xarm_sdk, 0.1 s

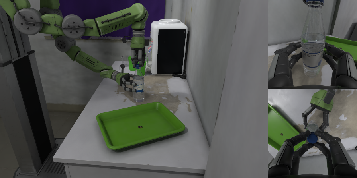R 584 24 218, 0 0 -100, 19 98 0, 10, tips 20 -12 147, 18 15 148, -18 11 147, -18 -3 144. L 583 26 95, 84 -53 -8, -53 -85 0, 52, tips 18 35 146, 18 -33 146, -18 -34 146, -18 34 146. Camera 670 -964 551, -10 89 -43, 99 11 -1
right.set_servo_cartesian([584.1, 24.3, 217.6, -179.9, 0.1, 169.2])
right.set_gripper_position(68)
right.move_thumb(19.7, -11.6, 147.5)
right.move_index(18.4, 14.6, 148.4)
right.move_middle(-18.4, 10.6, 147.4)
right.move_ring(-18.4, -3.5, 143.9)
left.set_servo_cartesian([582.5, 26.3, 94.8, 177.8, -85.1, -29.9])
left.set_gripper_position(353)
left.move_thumb(18.5, 35.2, 145.8)
left.move_index(18.4, -33.3, 146.1)
left.move_middle(-18.4, -34.0, 146.0)
left.move_ring(-18.4, 34.4, 146.1)

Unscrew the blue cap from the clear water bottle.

right.set_servo_cartesian([583.7, 24.6, 217.6, -179.9, 0.0, 169.1])
right.set_gripper_position(113)
right.move_thumb(16.6, -21.6, 149.6)
right.move_index(18.4, 13.0, 147.3)
right.move_middle(-18.4, 12.1, 147.4)
right.move_ring(-18.4, -3.0, 143.7)
left.set_servo_cartesian([582.7, 25.0, 94.5, 178.5, -85.0, -30.6])
left.set_gripper_position(255)
left.move_thumb(18.4, 13.5, 140.2)
left.move_index(18.4, -2.5, 136.9)
left.move_middle(-18.4, -3.2, 136.8)
left.move_ring(-18.4, 2.2, 136.1)
